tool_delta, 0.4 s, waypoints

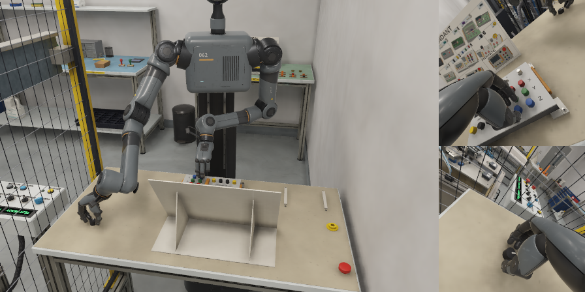R -480 843 1042, 0 100 0, -90 0 43, 34, tips 17 22 123, 26 73 124, 6 73 124, -13 40 66. L -81 798 1307, 0 100 0, 9 0 100, 20, tips 17 -29 123, 25 -65 125, 6 -65 125, -13 -41 67. Camera 863, 0 45 89, 100 0 0

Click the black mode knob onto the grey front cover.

R500500501500500500493t500504500i500497500m500495500r500500501 L500500500500500500501t500500500i500500500m500500500r500500500
